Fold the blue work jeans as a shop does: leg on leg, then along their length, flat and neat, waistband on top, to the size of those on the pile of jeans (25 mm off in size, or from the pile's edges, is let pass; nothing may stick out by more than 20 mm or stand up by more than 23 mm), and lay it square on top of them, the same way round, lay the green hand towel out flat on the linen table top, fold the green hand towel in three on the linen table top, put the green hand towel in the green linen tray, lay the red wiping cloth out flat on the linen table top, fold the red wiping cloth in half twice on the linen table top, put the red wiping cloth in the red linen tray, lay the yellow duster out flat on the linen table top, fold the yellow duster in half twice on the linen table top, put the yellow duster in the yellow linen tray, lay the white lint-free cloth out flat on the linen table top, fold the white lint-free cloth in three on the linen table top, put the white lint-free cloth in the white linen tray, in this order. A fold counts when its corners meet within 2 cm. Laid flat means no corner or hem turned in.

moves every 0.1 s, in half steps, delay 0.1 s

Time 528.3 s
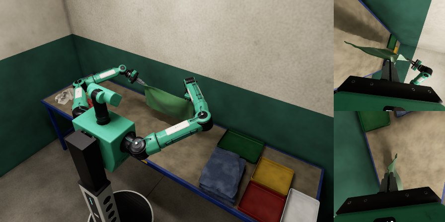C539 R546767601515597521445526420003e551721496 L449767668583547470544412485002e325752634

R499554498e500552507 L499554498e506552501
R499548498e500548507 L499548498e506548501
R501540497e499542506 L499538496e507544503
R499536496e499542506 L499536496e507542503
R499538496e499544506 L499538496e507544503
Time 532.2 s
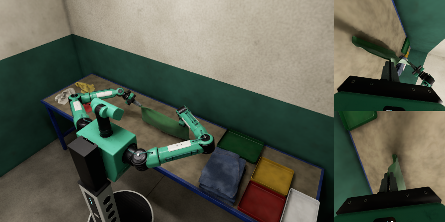C539 R538816588523592532447539424003e556755483 L439817655582554479552416486002e310782628

R478538464504500499500 L475540464501500504500
R477538463503500498500 L476538465501500504500
R477540463503500498500 L476540465
R476540465503500498500 L477538467501500504500
R476540465503500498500 L476540465502500506500
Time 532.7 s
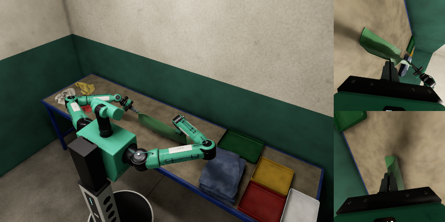C539 R532828579524590535448543426003e558761477 L433828646580557480555418486002e303784624

R476540465503500498500 L477540467502500506500e487498492
R477540467505500497500 L477540467501500504500e487498492
R477540467505500497500 L477538467501500504500
R479542466503500498500e502518489 L476540465502500506500
R477540467503500498500 L477538467502500506500
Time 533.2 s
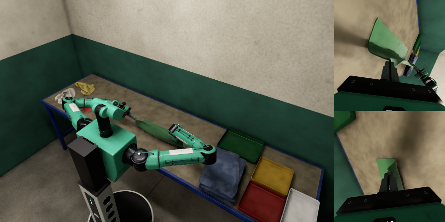C539 R526839570527588539449547428003e559767472 L427839637577561480559421485002e298784621

R477538467503500498500 L477540467502502506500
R475540464503500498500 L476540465502500506500
R478538464505500497500 L476538465503500508500
R475536464505500497500 L475536464501500509500
R474536462505500497500 L475536464501500509500
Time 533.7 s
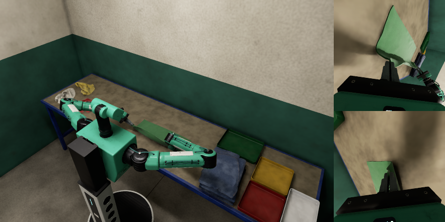C539 R520850561529586542451551429003e559773469 L421850628573566481563425483002e295785618

R474536462505500497500 L474536462504500509500
R474534462503500498500 L474534462504500509500e495494496
R474532462503500498500 L476530461501500509500
R473530460505500497500 L473530458501500509500
R472528459505500497500e498524494 L472528459503500508500
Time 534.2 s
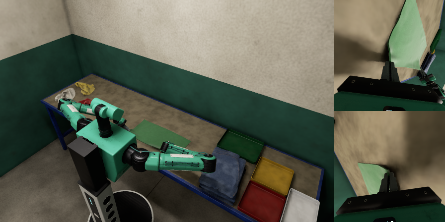C539 R513860551531584545452555431003e559781467 L414860618568572483569430482002e292784616

R476522465e498518497 L476520465502500506500
R485516474502500499500e498514497 L483514475501500504500
R493508486 L491508487
hold
hold
